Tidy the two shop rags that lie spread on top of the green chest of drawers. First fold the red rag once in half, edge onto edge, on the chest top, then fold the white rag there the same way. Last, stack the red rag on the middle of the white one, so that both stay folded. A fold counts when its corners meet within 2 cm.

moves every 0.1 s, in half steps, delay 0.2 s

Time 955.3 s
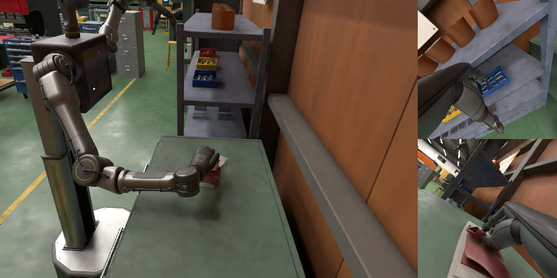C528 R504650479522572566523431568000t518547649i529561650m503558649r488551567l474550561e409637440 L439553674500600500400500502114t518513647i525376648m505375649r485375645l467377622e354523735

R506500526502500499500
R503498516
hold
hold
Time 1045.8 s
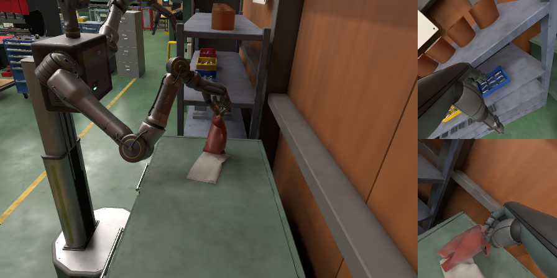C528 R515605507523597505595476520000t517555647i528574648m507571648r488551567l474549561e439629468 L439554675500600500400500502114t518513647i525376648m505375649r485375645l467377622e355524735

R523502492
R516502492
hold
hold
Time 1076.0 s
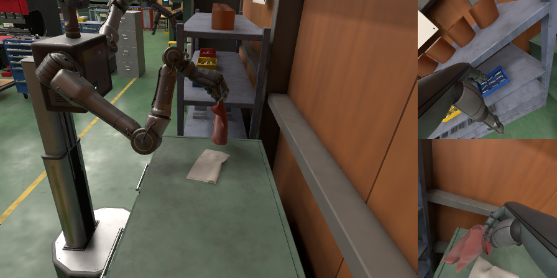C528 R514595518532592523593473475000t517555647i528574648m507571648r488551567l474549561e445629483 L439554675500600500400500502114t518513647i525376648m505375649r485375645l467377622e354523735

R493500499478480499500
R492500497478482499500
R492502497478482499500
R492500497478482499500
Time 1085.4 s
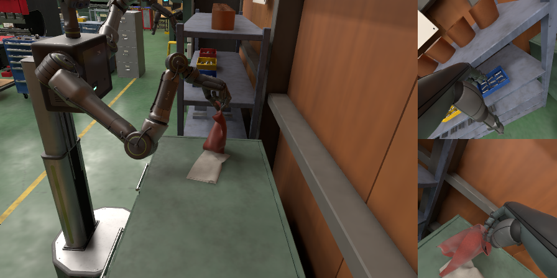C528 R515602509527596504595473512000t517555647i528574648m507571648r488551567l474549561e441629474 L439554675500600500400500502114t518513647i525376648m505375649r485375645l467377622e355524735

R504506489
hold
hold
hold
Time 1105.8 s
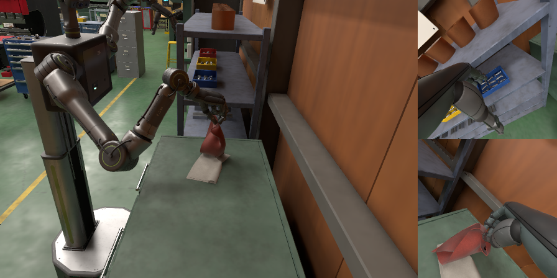C528 R512611496524597509590474536000t517555647i528574648m507571648r488551567l474549561e428628450 L439554675500600500400500502114t518513647i525376648m505375649r485375645l467377622e354523735

hold
hold
hold
hold
hold
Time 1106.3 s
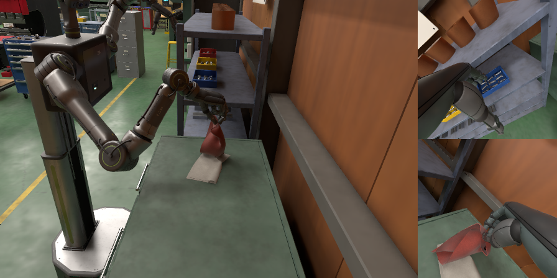C528 R512611496524597509590474536000t517555647i528574648m507571648r488551567l474549561e428628450 L439554675500600500400500502114t518513647i525376648m505375649r485375645l467377622e354523735

hold
hold
hold
hold
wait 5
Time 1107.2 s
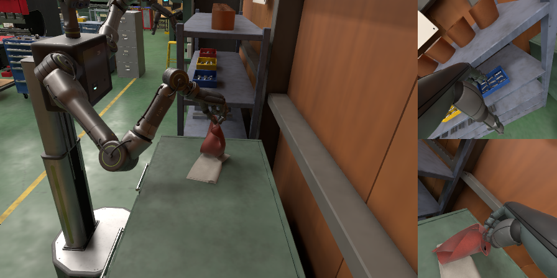C528 R512611496524597509590474536000t517555647i528574648m507571648r488551567l474549561e428628450 L439554675500600500400500502114t518513647i525376648m505375649r485375645l467377622e354523735

hold
hold
hold
hold
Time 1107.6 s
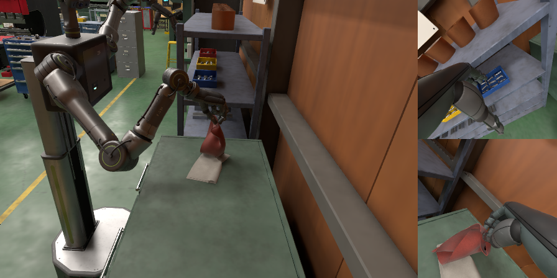C528 R512611496524597509590474536000t517555647i528574648m507571648r488551567l474549561e428628450 L439554675500600500400500502114t518513647i525376648m505375649r485375645l467377622e354523735

hold
hold
hold
hold
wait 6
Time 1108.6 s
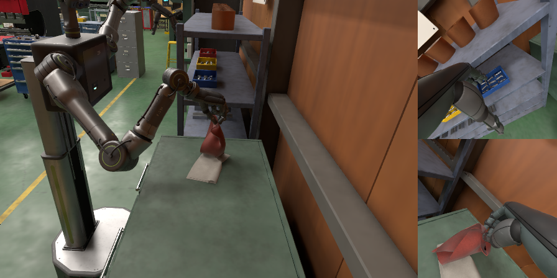C528 R512611496524597509590474536000t517555647i528574648m507571648r488551567l474549561e428628450 L439554675500600500400500502114t518513647i525376648m505375649r485375645l467377622e354523735

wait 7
R496504497502494499500
R496512495502488499500
R493524490503476501500
R491532485503468501500
R489534481503462501500
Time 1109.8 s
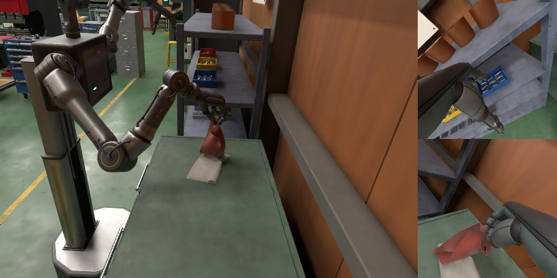C528 R512612496524597510588474540000t517555647i528574648m507571648r488551567l474549561e427628449 L439554675500600500400500502114t518513647i525376648m505375649r485375645l467377622e355523735

R487532477502460499500
R488530475502460499500
R486528471502460499500
R487530468502460499500
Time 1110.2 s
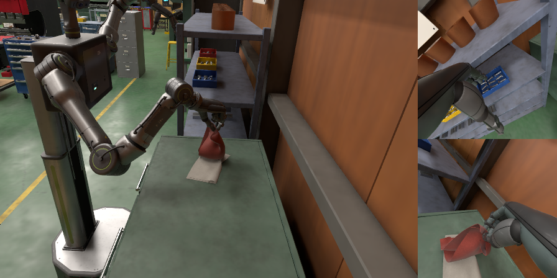C528 R510618493520597516577474558000t517555647i528574648m507571648r488551567l474549561e423628444 L439554674500600500400500502114t518513647i525376648m505375649r485375645l467377622e355524735

R487532467502460499500
R486534465502458499500
R486534465500458500500
R487536462500458500500
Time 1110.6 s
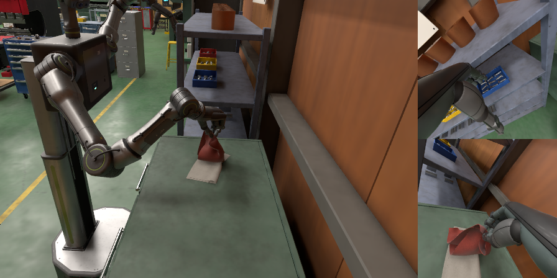C528 R508623489516596521561474574000t517555647i528574648m507570648r488551567l474549561e419626440 L439554675500600500400500502114t518513647i525376648m505375649r485375645l467377622e355524735

R487536464500462500500
R488530470500468500500
R490520478500478500500
R492510488500486500500
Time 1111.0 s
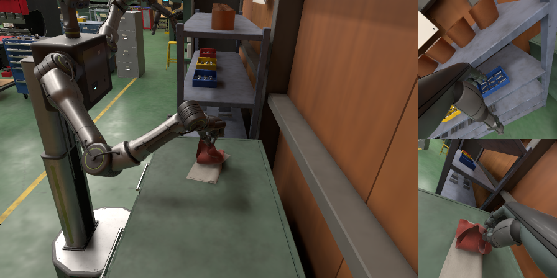C528 R506630483511596524542473587000t517555647i528574648m507570648r488551567l474549561e419625439 L439554674500600500400500502114t518513647i525376648m505375649r485375645l467377622e355523735

hold
hold
hold
hold
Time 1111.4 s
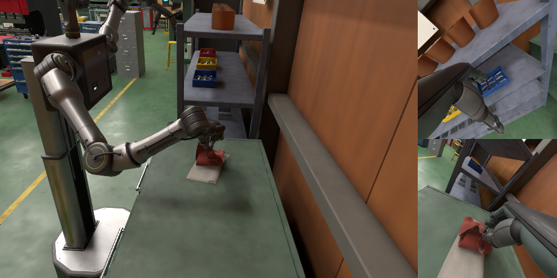C528 R505632481509596525535473590000t517555647i528574648m507570648r488551567l474549561e420624439 L439553674500600500400500502114t518513647i525376648m505375649r485375645l467377622e355524735

hold
hold
hold
hold
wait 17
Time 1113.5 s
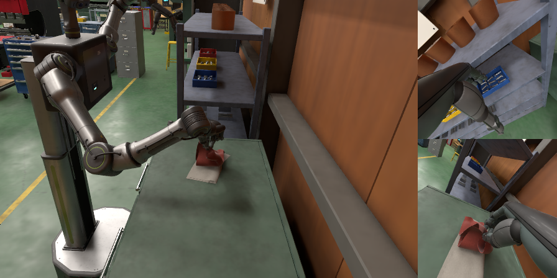C528 R505632481509596525535473590000t517555647i528574648m507570648r488551567l474549561e420624439 L439554674500600500400500502114t518513647i525376648m505375649r485375645l467377622e355523735

hold
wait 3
R497504493496496500500
R494512487492490502500
R492522479486480504500
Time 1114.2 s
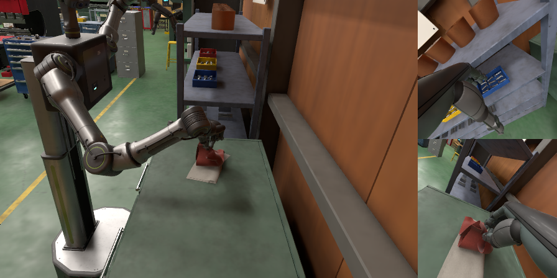C528 R505632481509596525535473590000t518555647i528574648m507570648r488551567l474549561e420624439 L439554674500600500400500502114t518513647i525376648m505375649r485375645l467377622e355524735

R490528474483474506500
R491534471482470504500
R490536469482468504500
R491530476486472502500
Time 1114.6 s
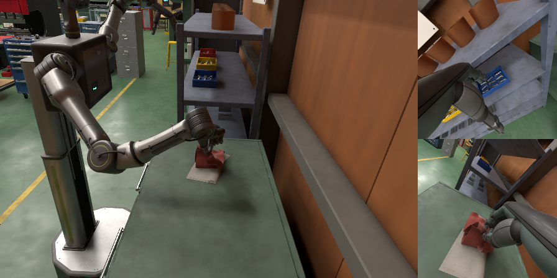C528 R504636477505598518525481595000t518555647i528574648m507570648r488551567l474549561e423623441 L439554674500600500400500502114t518513647i525376648m505375649r485375645l467377622e354523735

R491522482490480502500
R493510490494488501500
hold
hold
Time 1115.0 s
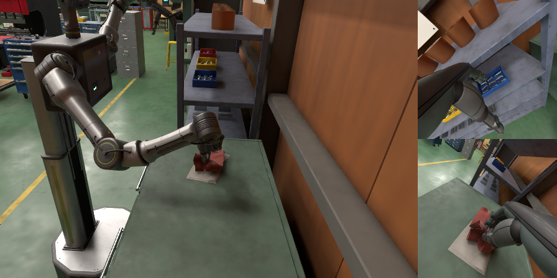C528 R503641473501599511511488599000t518555647i528574648m507570648r488551567l474549561e427622444 L439554674500600500400500502114t518513647i525376648m505375649r485375645l467377622e355523735

hold
R497500499497496495500
R496500500496492486500
R495500498494486478500
R492500497492482473500
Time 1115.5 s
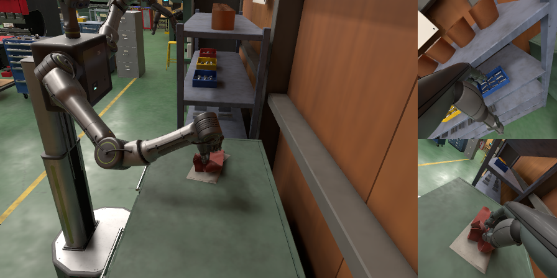C528 R503641472501599510509490599000t518555647i528574648m507570648r488551567l474549561e427622444 L439554674500600500400500502114t518513647i525376648m505375649r485375645l467377622e355524735

R492500497492478468500
R492502497492476468500
R492502497492476468500
R492500497492476468500
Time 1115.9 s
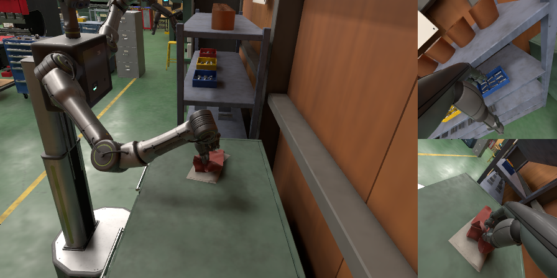C528 R503642472515599506498494600000t518555647i528574648m507570648r488551567l474549561e424624442 L439554674500600500400500502114t518513647i525376648m505375649r485375645l467377622e355524735

R491502495492478468500
R493500494492478468500
R493502494493482475500
R494500496495486480500
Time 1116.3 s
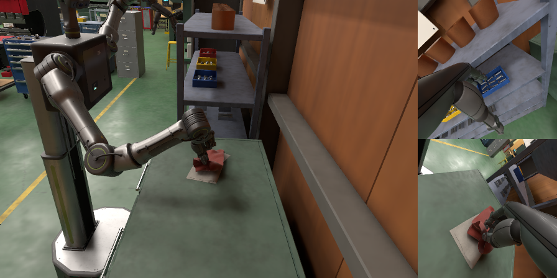C528 R503642471532595505484501599000t518555647i528574648m507570648r488551567l474549561e420626440 L439554674500600500400500502114t518513647i525376648m505375649r485375645l467377622e355523735

hold
R497500499
hold
hold
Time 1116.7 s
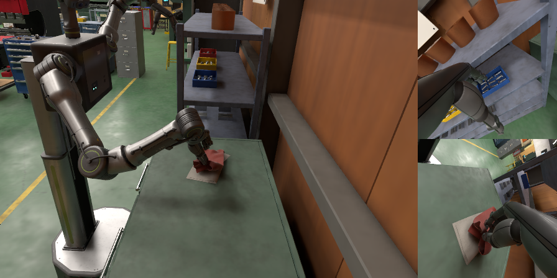C528 R502642471543590505475507597000t518555647i528574648m507570648r488551567l474549561e416627438 L439553674500600500400500502114t518513647i525376648m505375649r485375645l467377622e355523735

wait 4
R498498501499500498500
hold
hold
R496498502
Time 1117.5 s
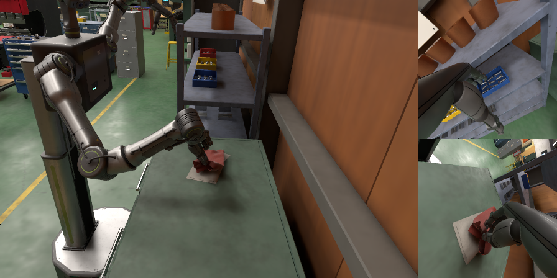C528 R503642471544590505475507597000t518555647i528574648m507570648r488551567l474549561e416627438 L439554674500600500400500502114t518513647i525376648m505375649r485375645l467377622e354523735

hold
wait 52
R499498498501500506500
R498496496501500515500
R498496496500500524500
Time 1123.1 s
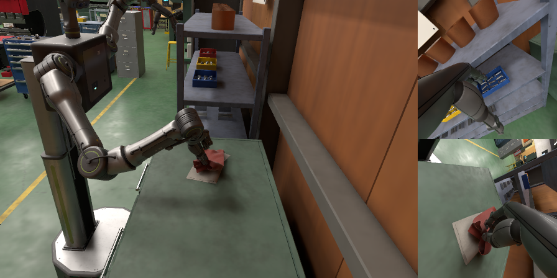C528 R502642471544590505475507597000t518555647i528574648m507570648r488551567l474549561e416628438 L439554674500600500400500502114t518513647i525376648m505375649r485375645l467377622e355523735

R498496496501500530500
R497500495502502532500
R498502490506504532500
R497506488506504528500
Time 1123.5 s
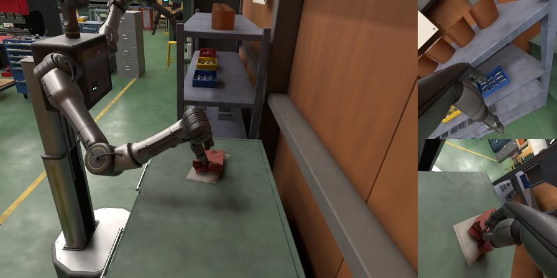C528 R502642470531595505474503597000t518555647i528574648m507570648r488551567l474549561e421625440 L439554674500600500400500502114t518513647i525376648m505375649r485375645l467377622e354523735

R498506490507504519500
R497506493503504512500
hold
hold
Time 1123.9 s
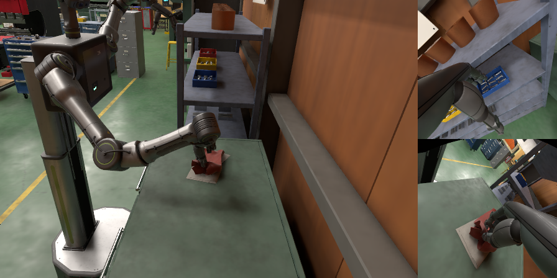C528 R501644469517598509477495597000t518555647i528574648m507570648r488551567l474549561e426622444 L439554674500600500400500502114t518513647i525376648m505375649r485375645l467377622e355524735

hold
Ri499491498
Rt502509496i499495499m500496498r500499502l501499502
Rt501490500i500502500m500504500r500499505l501498507
Rt500477502i501507501m500510501r500496508l501498506
Rt500475501i501508501m500512501r500498508
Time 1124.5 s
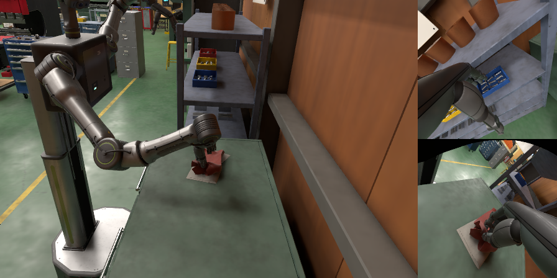C528 R501644469516598509478495597000t518555647i528574648m507570648r488551567l474549561e427622444 L439554674500600500400500502114t518513647i525376648m505375649r485375645l467377622e355524735

Rt499483501m500507501l500500502
Rt500494500r500500503l500500502
Rr500500502l500500502
Rl500500502
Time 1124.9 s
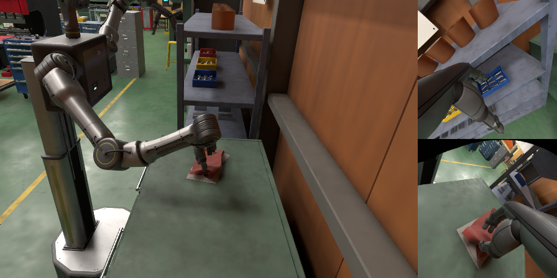C528 R501644469516598509478495597033t518531648i528581649m507582649r488548577l475547567e427622444 L439554674500600500400500502114t518513647i525376648m505375649r485375645l467377622e355524735

R498498496i500499500
R499498494l501500501
R498498492
R498498492
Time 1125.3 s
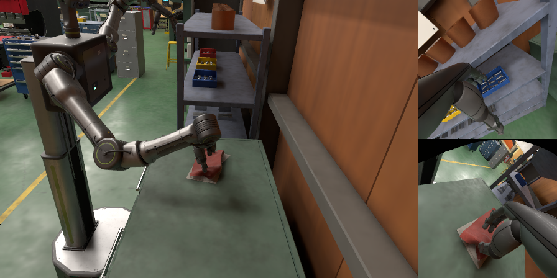C528 R501644469516598509478495597034t518529648i528582649m507581649r488548578l474547570e427622444 L439554674500600500400500502114t518513647i525376648m505375649r485375645l467377622e355524735

R498498492
R498498492
R499498494
R499498494
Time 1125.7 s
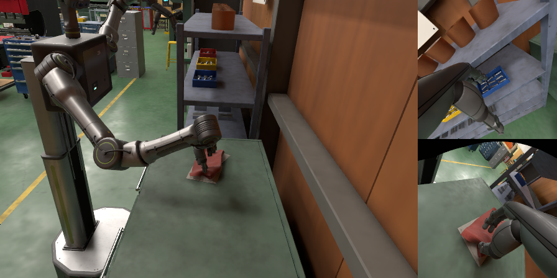C528 R502644467516598509478495597034t518529648i528581649m507581649r488548579l475547570e427622443 L439554674500600500400500502114t518513647i525376648m505375649r485375645l467377622e355524735

R499500494
R498500492
hold
R498498496
